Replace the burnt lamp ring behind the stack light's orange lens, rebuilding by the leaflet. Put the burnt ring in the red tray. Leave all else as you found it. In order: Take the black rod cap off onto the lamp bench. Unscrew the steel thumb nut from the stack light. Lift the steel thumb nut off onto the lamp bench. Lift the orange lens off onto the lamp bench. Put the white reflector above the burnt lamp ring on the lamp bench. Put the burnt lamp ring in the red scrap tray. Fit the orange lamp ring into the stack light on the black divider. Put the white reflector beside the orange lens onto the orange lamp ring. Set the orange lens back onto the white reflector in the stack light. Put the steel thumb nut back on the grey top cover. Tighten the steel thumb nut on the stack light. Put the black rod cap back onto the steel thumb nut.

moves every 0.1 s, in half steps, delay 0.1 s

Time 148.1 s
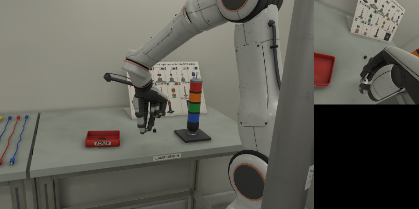C517 R494592498500600499527501596017t522548676i534586678m509586677r486561580l469560572e548483395

R531422515500454500500
R531432517500456502500
R531442515500460502500
R531448515502462500500
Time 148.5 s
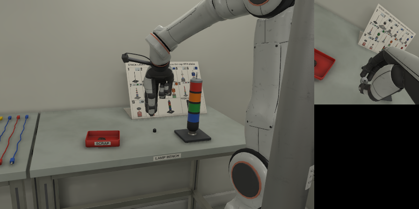C517 R501575502500600498492502600017t522548676i534586678m509586677r486561580l469560572e558481385

R533452518502464500500
R535456520500464502500
R537458520500464502500
R537456520500464500500
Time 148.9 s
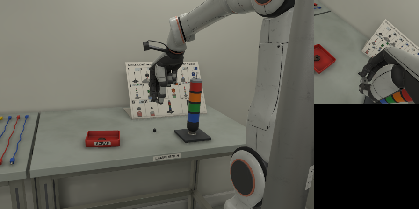C517 R508566506500600499465501593017t522548676i534586678m509586677r486561580l469560572e561481382

R541454522500462500500
R547454526500460500500
R551454528500460500500
R555454531500456500500
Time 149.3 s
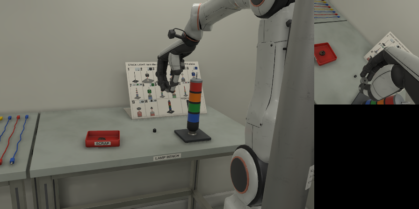C517 R517555511500600500439500579017t522548676i534586678m509586677r486561580l469560572e561481386

R559452531498452500500
R561454533498446500500
R559456533498444500500
R555462531498444500500
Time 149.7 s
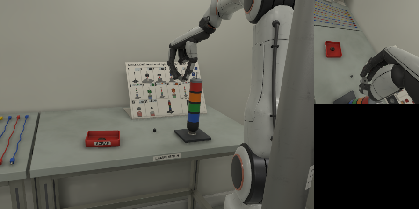C517 R527546517500600501416500555017t522548676i534586678m509586677r486561580l469560572e562483400

R549468526496446500500
R547472524496456498500
R545478524496468498500
R537490518496476498500
